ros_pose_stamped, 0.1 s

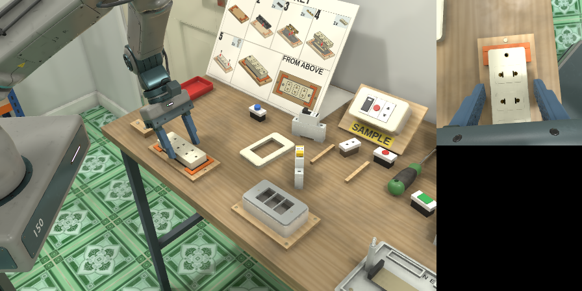R 375 239 40, 30 -29 -91, -71 -71 -1, 60. Camera 551 -530 636, -10 79 -61, 99 5 -9
pose: {position: {x: 0.3752, y: 0.2389, z: 0.0396}, orientation: {x: 0.902, y: -0.373, z: 0.202, w: 0.080}}
gripper: {position: 0.0602}

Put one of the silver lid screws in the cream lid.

pose: {position: {x: 0.3748, y: 0.2392, z: 0.0429}, orientation: {x: 0.902, y: -0.373, z: 0.202, w: 0.080}}
